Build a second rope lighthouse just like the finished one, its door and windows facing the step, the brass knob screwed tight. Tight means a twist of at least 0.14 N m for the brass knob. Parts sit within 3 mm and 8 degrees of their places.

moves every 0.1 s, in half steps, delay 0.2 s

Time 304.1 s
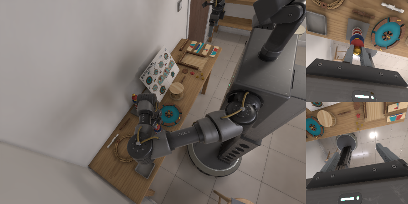C557 R578654479500600500547500588110e635579505 L478721346502600500548499588021e473641289

L500500500500518500500
L500500500500518500500
L500500500500520500500
L500500500500520500500
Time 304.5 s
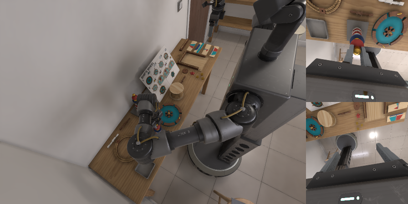C557 R578654479500600500547500588110e635579505 L478721346502600500560499580021e473641289

L500500500500518500500
L500500500500518500500
L500500500500518500500
L500500500500518500500
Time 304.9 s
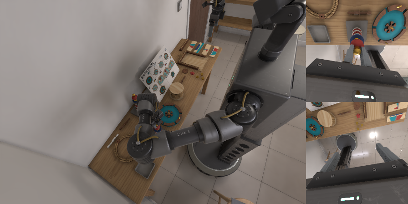C557 R578654479500600500547500588110e635579505 L478721346501600499570499572021e473641289

L500500500500520500500
L500500500500520500500
L500500500500518500500
L500500500500518500500
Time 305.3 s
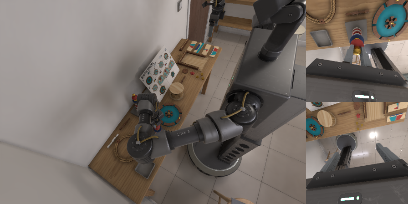C557 R578654479500600500547500588110e635579505 L478721346501600499578499562021e473641289

L500500500500520500500
L500500500500498500500
hold
hold
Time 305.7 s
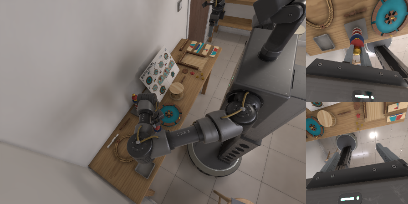C557 R578654479500600500547500588110e635579505 L478721346501600499586499552021e473640289

hold
hold
L500502500500512500500e499490502
L500502500500524500500e497480507
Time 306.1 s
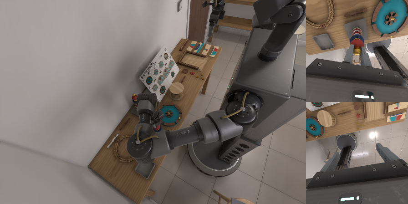C557 R578654479500600500547500588110e635579505 L477721346501600499583500555021e473640289

L500502500500530500500e497474507
L500502500500532500500e498474506
L500504500500532500500e495476506
L500504500500532500500e498478506
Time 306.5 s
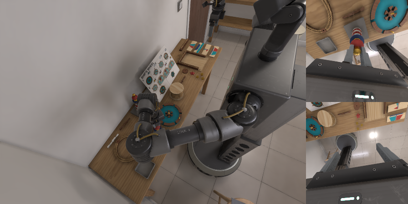C557 R578654479500600500547500588110e635579505 L477721346501600499591500542021e473637290

L500504500500520500500
hold
L500502500500502500500
hold
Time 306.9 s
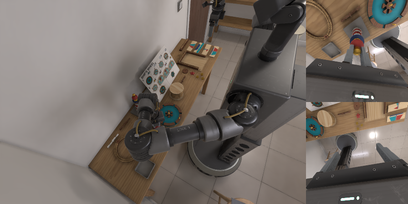C557 R578654479500600500547500588110e635579505 L477721346501600499596500526021e473633291

hold
L500502500502502501514e500494497
L500500500e500484500
L502482501502500501500e500468497
L505462504e502452501
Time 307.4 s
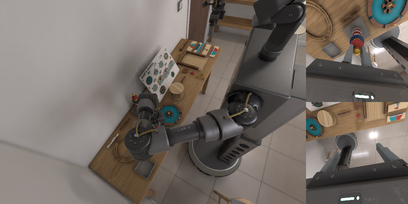C557 R578654479500600500547500588110e635579505 L477722346500600499597500526030e473632291

L513450513e501444511
L524452527e500438531
L538454549e497440554
L549460566e495456573
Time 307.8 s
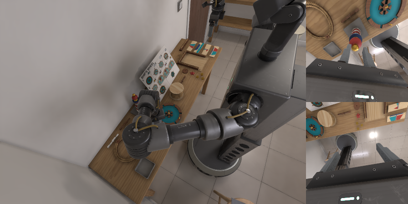C557 R578654479500600500547500588110e635579505 L479714348500600500597500526035e473624292

L559468579e495468591
L564476586e499476605
L562484579e503482598
L555490565e507490586
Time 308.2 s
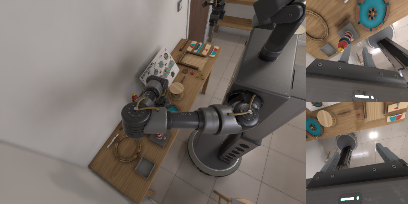C557 R578654479500600500547500588110e635579505 L490706362500600500597500526035e472614307

L543494548501500498500e508494563
L529498528e507496539
L513498513
hold
